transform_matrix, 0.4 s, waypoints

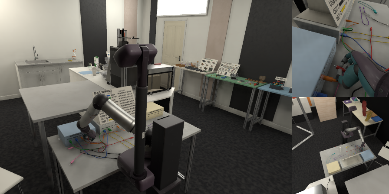R 635 162 35, 45 21 -87, -6 -96 -27, 0, tips 18 35 106, 19 55 108, 7 45 62, -10 43 55, -22 42 51. Base. Camera -661 619 901, 73 -59 -34, -62 -79 4
matrix: 0.893 -0.061 0.447 0.635 -0.172 -0.962 0.212 0.162 0.417 -0.266 -0.869 0.035; gripper: 0.000; thumb: 0.018 0.035 0.106; index: 0.019 0.055 0.108; middle: 0.007 0.045 0.062; ring: -0.010 0.043 0.055; little: -0.022 0.042 0.051
base: 0.000 0.000 0.000

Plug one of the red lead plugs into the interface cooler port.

matrix: 0.892 -0.060 0.447 0.634 -0.172 -0.962 0.213 0.160 0.417 -0.267 -0.869 0.035; thumb: 0.019 0.042 0.102; index: 0.020 0.048 0.103; ring: -0.011 0.043 0.056; little: -0.021 0.042 0.051
